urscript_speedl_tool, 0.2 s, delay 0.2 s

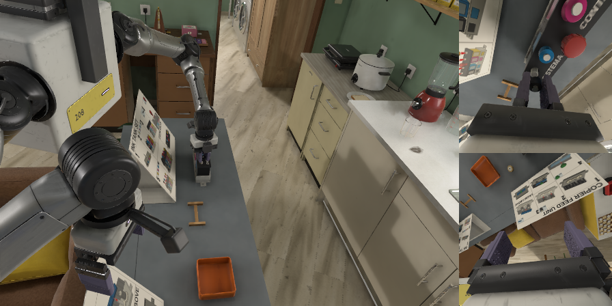R -125 430 277, 0 100 0, -20 0 -98, 94. L -22 804 974, 0 100 0, 91 0 42, 21. Base. Camera 1791, 7 62 78, 99 -10 0

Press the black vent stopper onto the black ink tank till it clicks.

speedl(in_tool([0.000, 0.000, 0.000, 0.00, 0.00, 0.00]), a=5) # right
rq_move(0) # right
speedl(in_tool([0.004, 0.000, -0.002, 0.00, 0.00, 0.00]), a=5) # left
rq_move(226) # left
set_base([0.000, 0.000, 0.00])
